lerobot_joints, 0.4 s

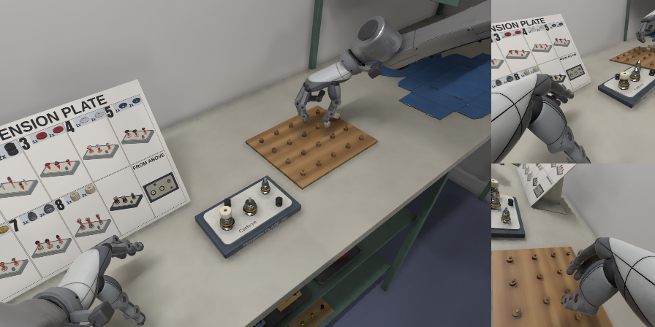R joints 92 89 -125 87 -16 33 108, 614 -450 91, -3 9 -100, 78 62 3, 34, tips 15 26 134, 26 76 136, 7 76 135, -11 44 71. L joints 62 75 -72 117 -106 26 -134, 532 126 78, -6 -45 -89, -91 40 -15, 104, tips 9 10 133, 25 -112 135, 6 -113 135, -11 -113 131. Torso joints 682. Base. Camera 189 160 601, 56 -47 -68, -67 -74 -4
{"right_j1.pos": 92.0, "right_j2.pos": 88.7, "right_j3.pos": -125.2, "right_j4.pos": 87.2, "right_j5.pos": -16.2, "right_j6.pos": 33.4, "right_j7.pos": 107.9, "right_grip.pos": 33, "right_thumb_x.pos": 14.5, "right_thumb_y.pos": 25.8, "right_thumb_z.pos": 133.9, "right_index_x.pos": 26.0, "right_index_y.pos": 75.8, "right_index_z.pos": 135.5, "right_middle_x.pos": 6.9, "right_middle_y.pos": 75.7, "right_middle_z.pos": 135.4, "right_ring_x.pos": -11.0, "right_ring_y.pos": 43.8, "right_ring_z.pos": 71.2, "left_j1.pos": 62.2, "left_j2.pos": 74.7, "left_j3.pos": -72.0, "left_j4.pos": 117.1, "left_j5.pos": -106.4, "left_j6.pos": 25.9, "left_j7.pos": -133.6, "left_grip.pos": 100, "left_thumb_x.pos": 8.8, "left_thumb_y.pos": 9.9, "left_thumb_z.pos": 133.1, "left_index_x.pos": 24.9, "left_index_y.pos": -112.5, "left_index_z.pos": 134.8, "left_middle_x.pos": 6.5, "left_middle_y.pos": -112.6, "left_middle_z.pos": 135.3, "left_ring_x.pos": -11.4, "left_ring_y.pos": -113.3, "left_ring_z.pos": 131.3, "t1.pos": 681.8, "forward.pos": 0.0, "left.pos": 0.0, "turn_left.pos": 0.0}

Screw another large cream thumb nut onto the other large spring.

{"right_j1.pos": 89.7, "right_j2.pos": 90.1, "right_j3.pos": -124.0, "right_j4.pos": 83.8, "right_j5.pos": -17.2, "right_j6.pos": 30.8, "right_j7.pos": 116.0, "right_grip.pos": 32, "right_thumb_x.pos": 14.6, "right_thumb_y.pos": 25.5, "right_thumb_z.pos": 133.7, "right_index_x.pos": 26.0, "right_index_y.pos": 75.8, "right_index_z.pos": 135.6, "right_middle_x.pos": 6.9, "right_middle_y.pos": 75.6, "right_middle_z.pos": 135.5, "right_ring_x.pos": -11.0, "right_ring_y.pos": 43.8, "right_ring_z.pos": 71.2, "left_j1.pos": 62.4, "left_j2.pos": 74.8, "left_j3.pos": -71.9, "left_j4.pos": 117.1, "left_j5.pos": -106.1, "left_j6.pos": 26.0, "left_j7.pos": -133.7, "left_grip.pos": 100, "left_thumb_x.pos": 8.8, "left_thumb_y.pos": 9.9, "left_thumb_z.pos": 133.1, "left_index_x.pos": 24.9, "left_index_y.pos": -112.5, "left_index_z.pos": 134.8, "left_middle_x.pos": 6.5, "left_middle_y.pos": -112.6, "left_middle_z.pos": 135.3, "left_ring_x.pos": -11.4, "left_ring_y.pos": -113.3, "left_ring_z.pos": 131.3, "t1.pos": 680.2, "forward.pos": 0.0, "left.pos": 0.0, "turn_left.pos": 0.0}
